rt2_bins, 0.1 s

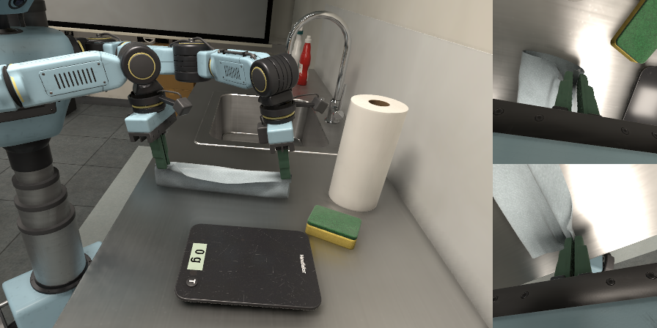R 469 160 982, 11 12 -99, 53 -84 -4, 2. L 655 346 982, 17 15 -97, 68 -73 0, 9. Camera 1020 -154 1332, -61 63 -48, 69 72 8

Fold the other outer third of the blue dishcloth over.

0 122 133 128 130 124 141 249 122 134 126 123 133 128 235
